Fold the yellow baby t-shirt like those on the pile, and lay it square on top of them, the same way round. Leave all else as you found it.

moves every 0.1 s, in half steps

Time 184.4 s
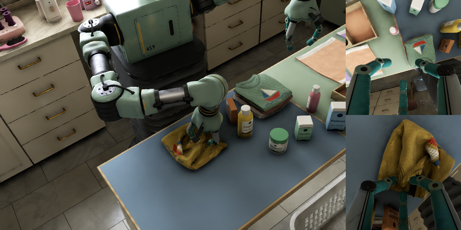C544 R501709436488598517445479581033t500475647i521512647m479512647e437651426 L581659485500600500430500428060t500538647i533481647m467481647e594616552

hold
Ri499499500m501500500
Rt500505499i494496498m506497498
Rt500503500i497498500m503498500
Rt500503499i496498498m504498498
Rt500507497i490495496m510494496
Rt500502499i497498499m503499499
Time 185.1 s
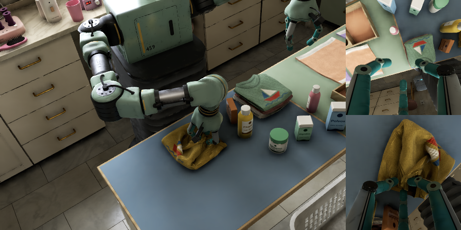C544 R501709436488598517445479581020t500480645i515508645m485509645e437651426 L581659485500600500430500428060t500538647i533481647m467481647e594616552

R498500501t500505498i493496497m506496497
Rt500496502i504502502m496502502
Rt500502500i496498499m503498499
Rt500508497i490494495m510494495
Rt500513494i484491491m516491491
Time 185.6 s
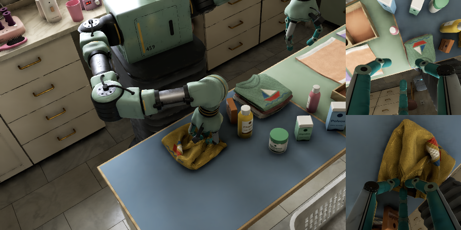C544 R501709435488598517445479581009t500485644i509505643m490505643e437651426 L581659485500600500430500428060t500538647i533481647m467481647e594616552

R497498503t500511495m514492492
Ri487494493
Rt500507497
Rt500507497m513495493
R498500501t500508497i487494492
Rm514495492
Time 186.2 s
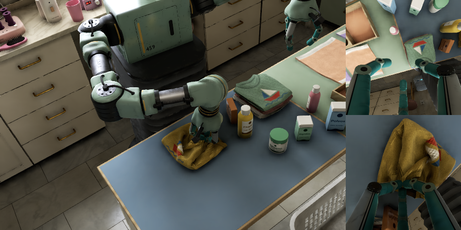C544 R501709436488598517445479581002t500490643i507503643m492502643e437652426 L581659485500600500430500428060t500538647i533481647m467481647e594616552

Rt500508496i486494492m514494492
Rt500508496m515494492
R496498501i486493491
Rt500509496i485493491
Rm515494491
hold
Rt500510495m516493490
Ri484492490
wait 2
R500496500
R502494499502500499500
R506492498503500501500
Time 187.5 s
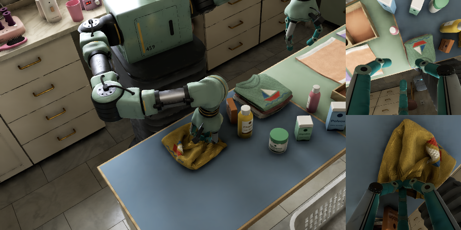C544 R501709435488598517445479581002t500490644i507503644m492503644e437652426 L581659485500600500430500428060t500538647i533481647m467481647e594616552

R508490497505500503500
R511488494505500503500
R513488494505500503500
R515488493506500504500
R515490495506500504500
